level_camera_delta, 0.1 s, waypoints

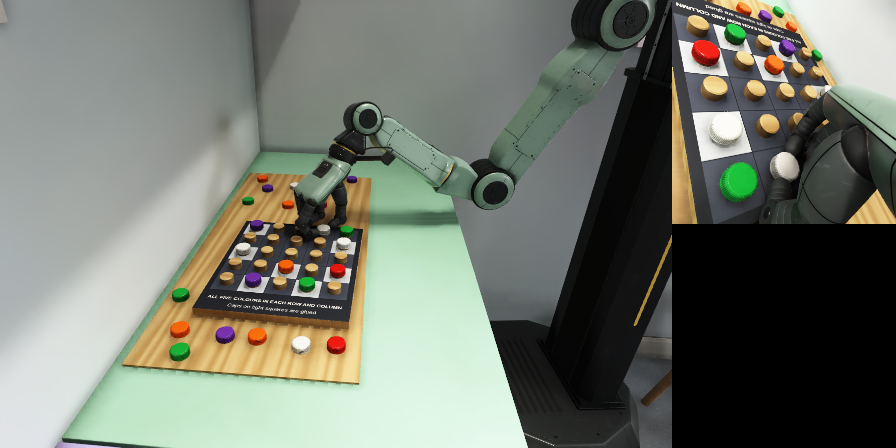R -25 503 871, 0 100 0, -79 0 -61, 15, tips 23 32 128, 24 81 130, 8 53 80, -13 50 72. Base. Camera 527, 0 48 88, 100 -1 0

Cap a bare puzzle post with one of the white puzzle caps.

R500500500500499501503t500498500i500502500m500500501r500499501
